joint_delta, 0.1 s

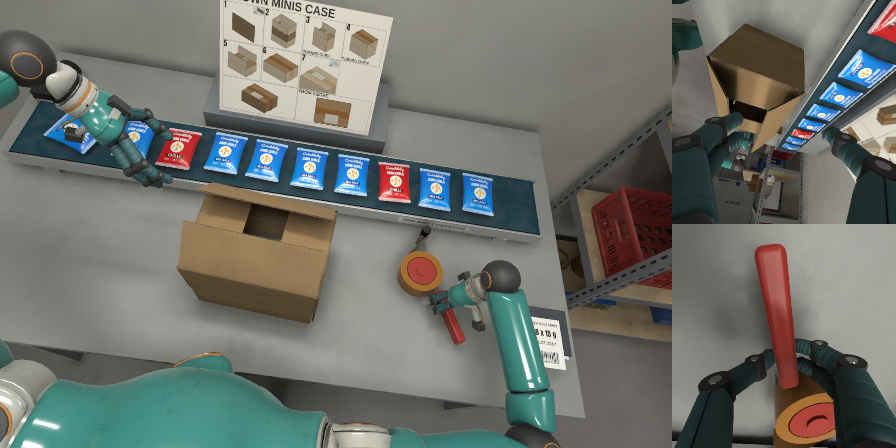R joints 16 75 12 103 81 -95 -93, 401 -483 823, 4 10 -99, -32 94 8, 17, tips 0 -16 144, 12 17 146, -12 19 146. L joints 134 81 -89 95 -43 75 56, 502 157 1132, 5 -55 -84, 97 22 -9, 89, tips 0 54 145, 12 -53 146, -12 -53 147. Torso joints 417. Base. Camera 92 -134 1745, 47 -5 -88, 11 -99 11

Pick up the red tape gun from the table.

R495490533477543482576484t500527485i500477489m500474488 L500500500500500500500501t500501499i500500500m500500499 B500500500
